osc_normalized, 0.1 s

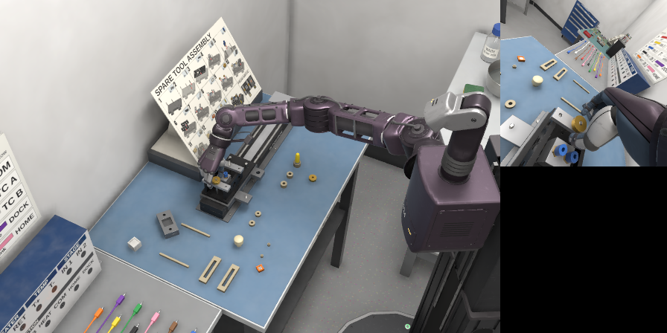R 597 -318 979, 0 1 -100, 57 82 0, 22, tips 13 15 104, 13 64 105, 5 37 62, -8 34 56, -17 33 50. Base. Camera 513 865 2391, -1 -66 -75, -100 3 -2

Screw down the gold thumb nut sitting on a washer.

[-0.003, -0.001, 0.000, 0.000, 0.000, 0.000, 0.45, 0.000, 0.000, 0.000, 0.000, 0.000, 0.000, 0.000, 0.000, 0.000, 0.000, 0.000, 0.000, 0.000, 0.000, 0.000, 0.000, 0.000, 0.000]
